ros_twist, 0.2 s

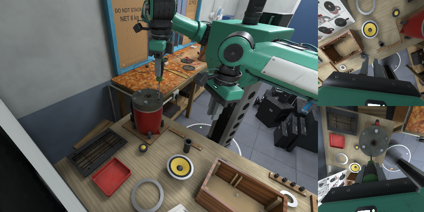R 582 49 365, 0 0 -100, -69 -73 0, 29. L 502 284 297, 0 0 -100, -22 -98 0, 15. Base. Camera 837 516 602, -39 -69 -61, -88 46 4

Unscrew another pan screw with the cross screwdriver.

right_twist: {linear: {x: 0.002, y: 0.005, z: 0.001}, angular: {x: 0.00, y: 0.01, z: 1.97}}
right_gripper: {position: 0.000}
left_twist: {linear: {x: 0.000, y: 0.000, z: 0.000}, angular: {x: 0.00, y: 0.00, z: 0.00}}
left_gripper: {position: 0.015}
cmd_vel: {linear: {x: 0.000, y: 0.000}, angular: {z: 0.00}}
